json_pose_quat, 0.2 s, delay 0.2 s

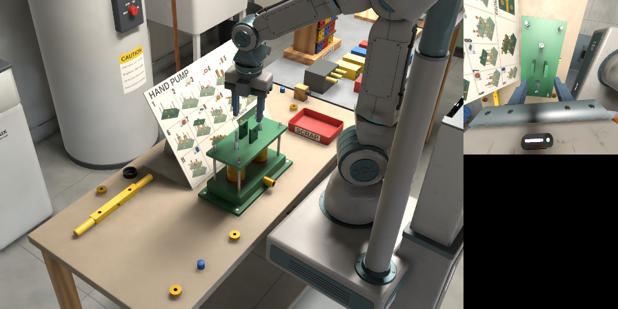R 370 31 237, 1 0 -100, -97 -25 -1, 54. Base. Camera -292 920 965, 49 -62 -61, -78 -63 0
{"arm": {"position": [0.370, 0.031, 0.237], "rotation": [0.001, -0.790, 0.613, -0.004], "gripper": 0.054}, "base": [0.000, 0.000, 0.000]}

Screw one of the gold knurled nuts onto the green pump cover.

{"arm": {"position": [0.362, 0.049, 0.236], "rotation": [0.001, -0.831, 0.556, -0.004]}}
